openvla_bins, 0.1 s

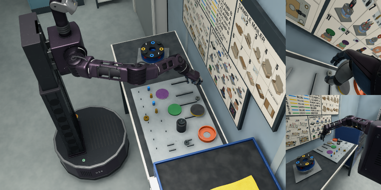R 272 -69 1894, 6 61 79, 99 7 -13, 40, tips 13 13 104, 20 65 106, 5 66 105, -9 33 55, -18 33 50. Base. Camera 1577, -7 -62 -78

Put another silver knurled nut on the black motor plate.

134 138 129 128 132 134 126 128 128 128 128 128 128 128 128 128 128 128 128 128 128 128 128 128 128
